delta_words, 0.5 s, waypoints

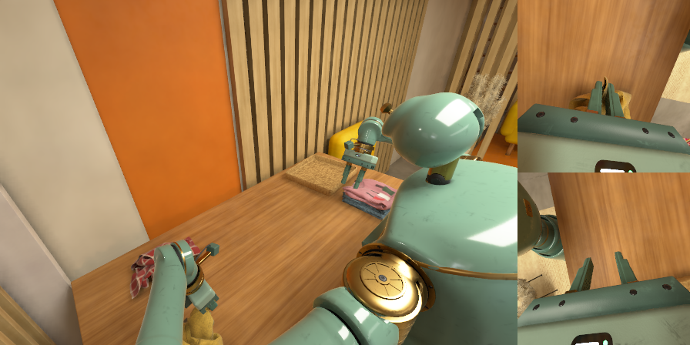R 312 507 764, -34 89 -30, -66 0 75, 40. L -165 598 373, 18 97 16, 66 0 -75, 8. Base. Camera 1477, -3 50 87, 100 6 0

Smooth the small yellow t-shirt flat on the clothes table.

R right 0 L left 4 up 100 away 8 tipaway 8 tipright 9 open 1 B500500500
